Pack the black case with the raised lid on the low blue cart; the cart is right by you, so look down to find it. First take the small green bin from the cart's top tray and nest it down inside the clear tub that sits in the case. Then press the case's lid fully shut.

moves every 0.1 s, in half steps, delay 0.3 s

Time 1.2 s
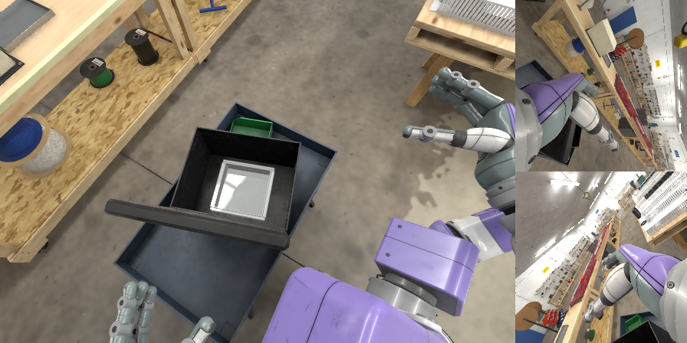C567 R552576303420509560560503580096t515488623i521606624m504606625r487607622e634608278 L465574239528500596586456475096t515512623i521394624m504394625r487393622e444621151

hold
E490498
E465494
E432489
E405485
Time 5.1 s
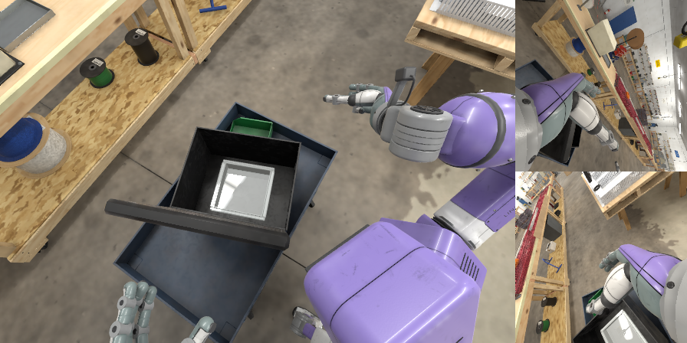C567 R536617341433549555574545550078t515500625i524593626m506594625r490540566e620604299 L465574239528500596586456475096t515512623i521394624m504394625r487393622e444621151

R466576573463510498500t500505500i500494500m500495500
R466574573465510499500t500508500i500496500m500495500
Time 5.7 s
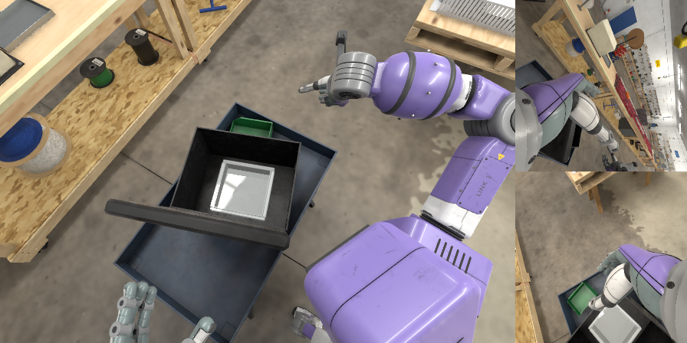C567 R525645365440571537579558517058t515511625i523584626m506584625r490540566e601605314 L465574239528500596586456475096t515512623i521394624m504394625r487393622e444621151

R461580567469508500500t500505500i500495500m500495500
R456582560474508500500t500503500i500495500m500495500
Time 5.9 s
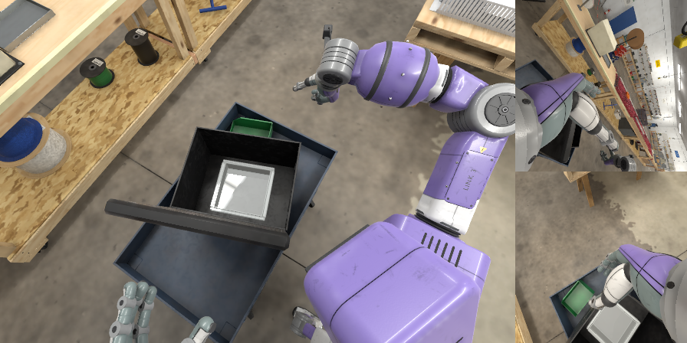C567 R523651371441574532580559509055t515511625i523582626m506581625r490540566e597605316 L465574239528500596586456475096t515512623i521394624m504394625r487393622e444621151

R454586551478506501500t500504500i500494500m500495500
R450590542481504500500i500495500m500496500
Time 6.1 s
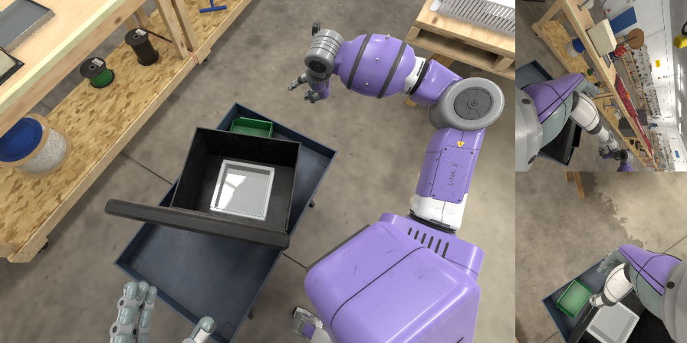C567 R519660378443578525581559499047t515516625i523579626m506578625r490540566e587605320 L465574239528500596586456475096t515512623i521394624m504394625r487393622e444621151

R447592533485504502500i500498500m500499500
R446588523492502502500t500510498i500494499m500495499r500500498
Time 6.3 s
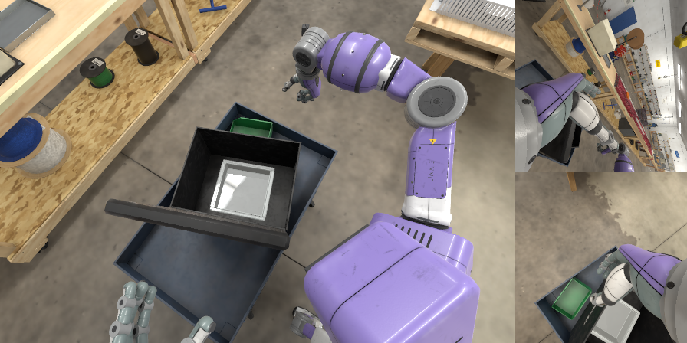C567 R514671385444581518581558489041t515518625i523574626m506574625r490540566e571610325 L465574239528500596586456475096t515512623i521394624m504394625r487393622e444621151

R449580513496502502500t500502500i500499500m500499500r501500500
R459562505499500502500
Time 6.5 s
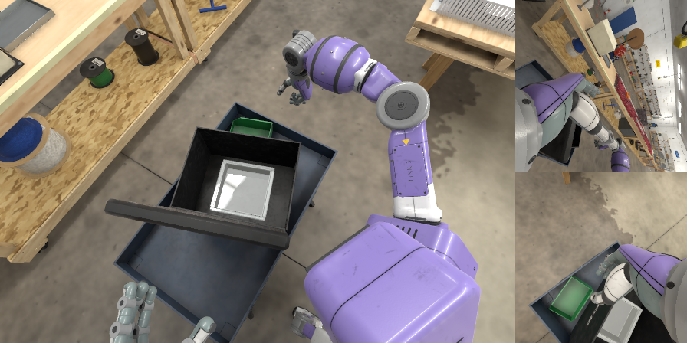C567 R509681389445582514581557484037t515521625i523572626m506572625r490540566e559617327 L465574239528500596586456475096t515512623i521394624m504394625r487393622e444621151

R471540501r500500501
R486518500t500498500
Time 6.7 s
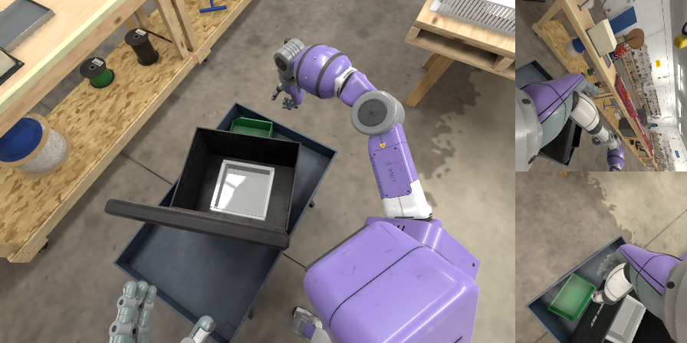C567 R504690390445582512580557482029t515526624i523569625m506570625r490540565e551624328 L465574239528500596586456475096t515512623i521394624m504394625r487393622e444621151

R493506500
hold
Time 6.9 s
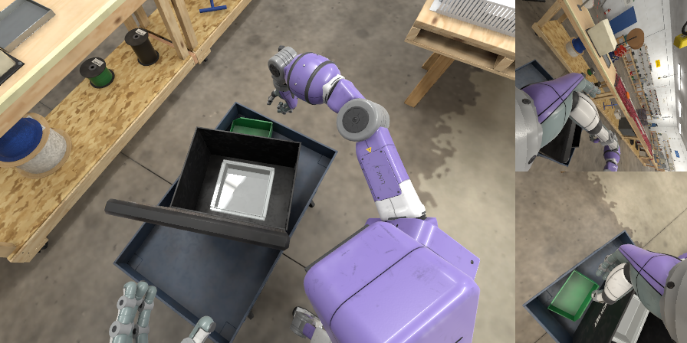C567 R501695391444582512580557482033t515523625i523571626m506571625r490540566e548627328 L465574239528500596586456475096t515512623i521394624m504394625r487393622e444621151

hold
R500502500 L500502500
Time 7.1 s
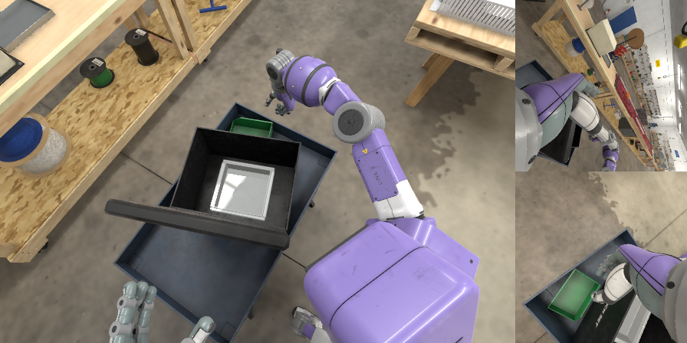C567 R500696391444582512580557482034t515522625i523571626m506571625r490540566e547628328 L465574239528500596586456475096t515512623i521394624m504394625r487393622e444621151

R501512498e497508501 L497512501e496512507
R501528498498500499500e496518502 L496526502e490530515
R500544500e493530503 L495542504498500499500e488544519
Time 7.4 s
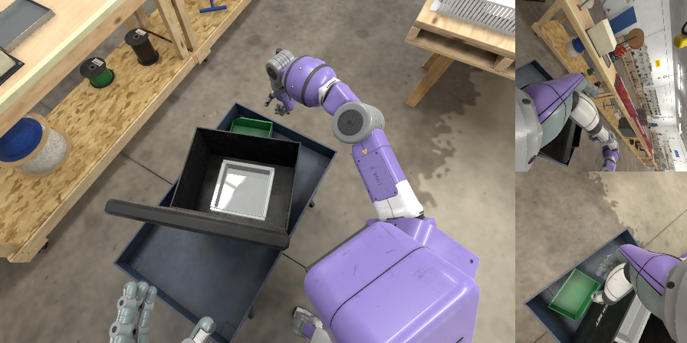C567 R500696391444582512580557483034t515522624i523571626m506571625r490540566e547628328 L465574239528500596586456475096t515512623i521394624m504394625r487393622e444621151

R499552502e495534504 L498550503e489550514
R500556500e498536503 L500556500e488556511
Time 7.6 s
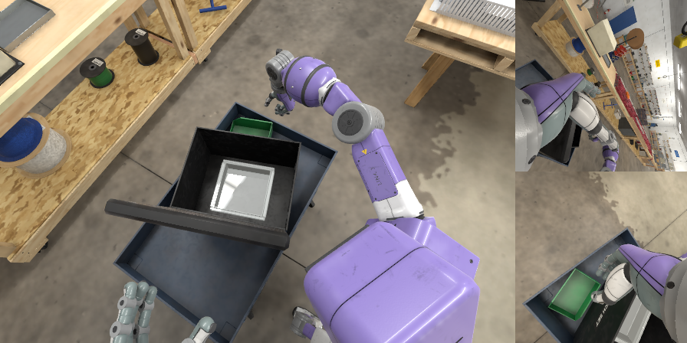C567 R500697391444582512580557482034t515522624i523571626m506571625r490540566e547628328 L465574239528500596586456475096t515512623i521394624m504394625r487393622e444622151

R501550498e500534504 L501550498e489552510
R500544500e501532503 L501546498e492546509
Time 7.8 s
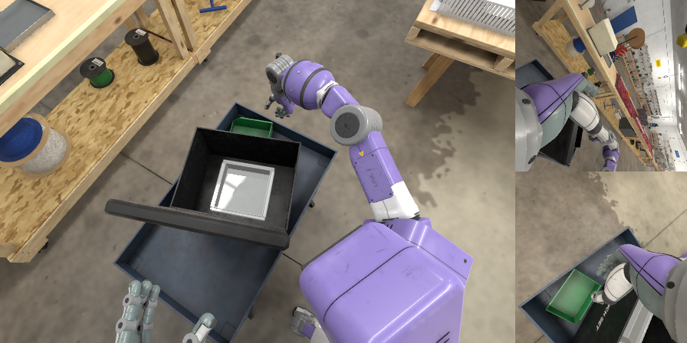C567 R500703391444582512580557482034t515522624i523571626m506571625r490540566e546634328 L464581240528500596586456475096t515512623i521394624m504394625r487393622e442629154

R500540500e501532503 L503542499e493542507
R500540500e501534503 L503542499e493542507
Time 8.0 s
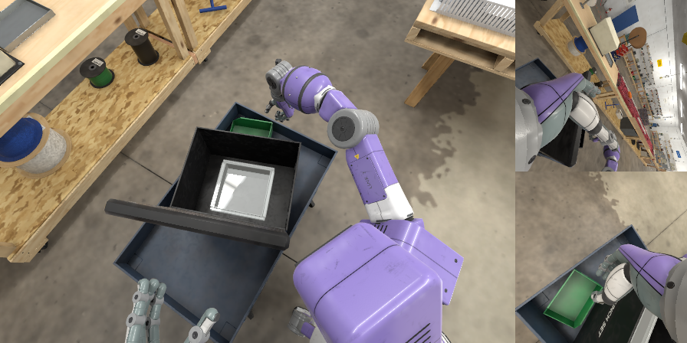C567 R500708391444582512580557482034t515522624i523571626m506571625r490540566e546636328 L464585240528500596586456475096t515512623i521394624m504394625r487393622e441633154

R500540500e501532503 L503540499e494542510
R499532502e502528501 L503532499e494536510
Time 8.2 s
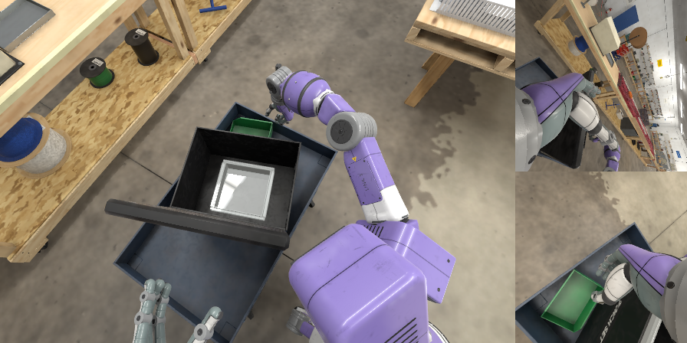C567 R500713390444582512580557482034t515522624i523571626m506571625r490540566e546641329 L464591240528500596586456475096t515512623i521394624m504394625r487393622e440640155

R500518500e500516500 L503520499502500501500e496524510
R500504500 Le499510506
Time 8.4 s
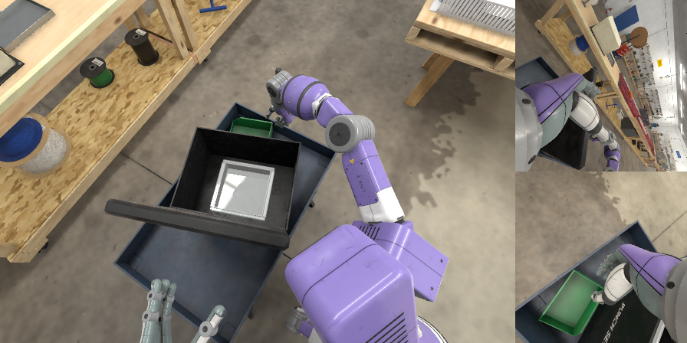C567 R500718390444582512580557482034t515522624i523571626m506571625r490540566e546644329 L465596240528500596586456475096t515512623i521394624m504394625r487393622e440644156

R500498500502500501500 L501500498
hold
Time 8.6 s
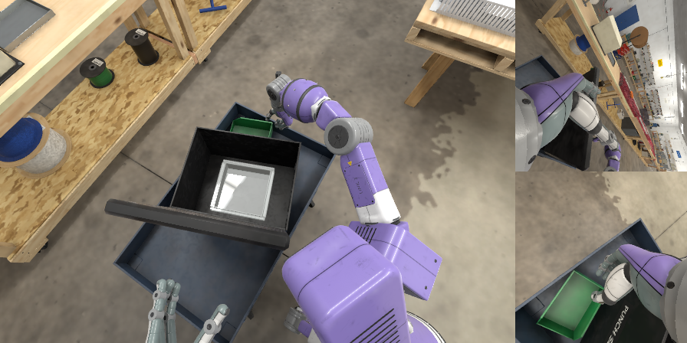C567 R500721391444582512580557482034t515522624i523571626m506571625r490540566e546646329 L465598240528500596586456475096t515512623i521394624m504394625r487393622e439646157

L500502500
hold
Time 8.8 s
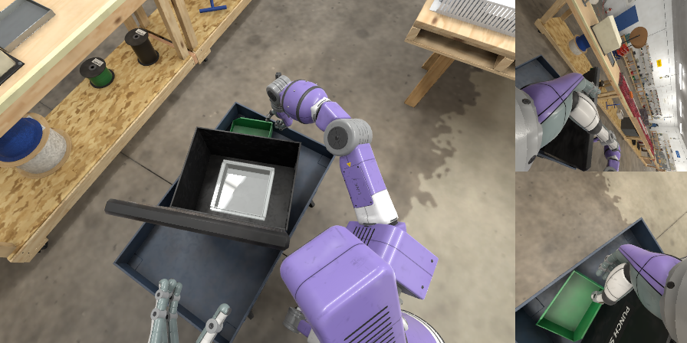C567 R500721391444582512580557482034t515522624i523571626m506571625r490540566e546646329 L465599239528499596586457475096t515512623i521394624m504394625r487393622e439647158

R496510500498500499500t500501500i500499500m500499500
R489526498498500496500
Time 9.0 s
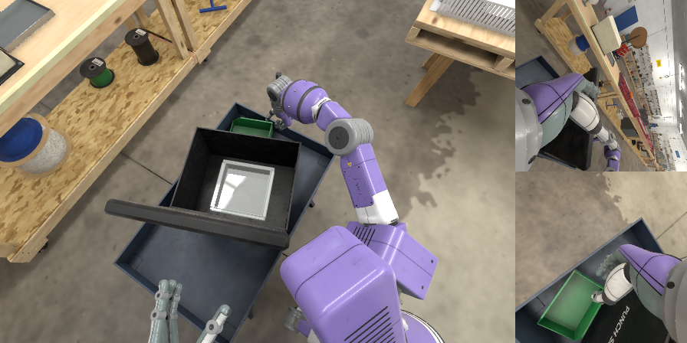C567 R500721391444582513580558483034t515522624i523571626m506571625r490540566e546646329 L465599239528499596586457475096t515512623i521394624m504394625r487393622e439647158

R483544497498502492500
R477560495497502489500
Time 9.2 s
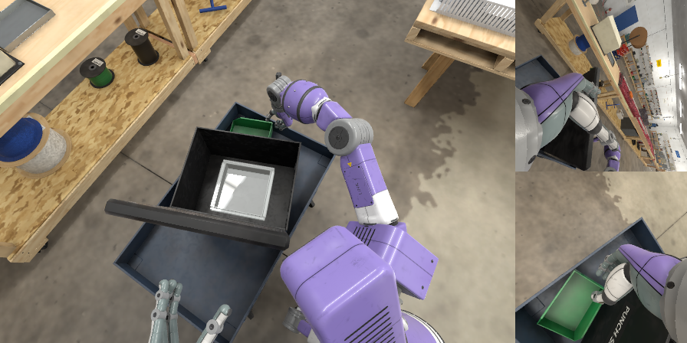C567 R500721391444582513580557483034t515522624i523571626m506571625r490540566e546646329 L465599239528499596586456475096t515512623i521394624m504394625r487393622e439647158

R477566495497502489500
R483562497
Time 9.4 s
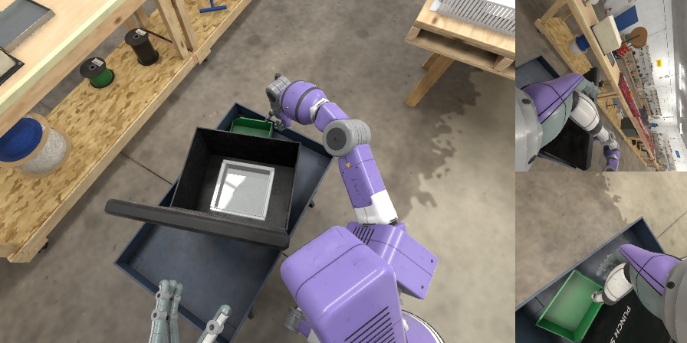C567 R499723390445583512581557482033t515523624i523570626m506571625r490540566e544648329 L465599239528499596586457475096t515512623i521394624m504394625r487393622e439647158

R491550499499500497500
R496546500
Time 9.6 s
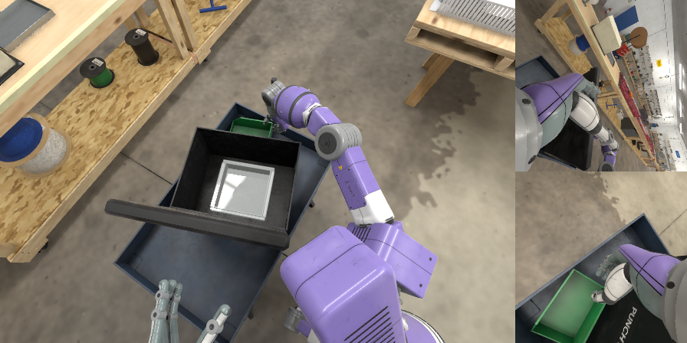C567 R496731390449585511583552481032t515523624i523570626m506570625r490540566e536657328 L465599239528499596586456475096t515512623i521394624m504394625r487393622e439647158

R498544499501500498500
R500538500
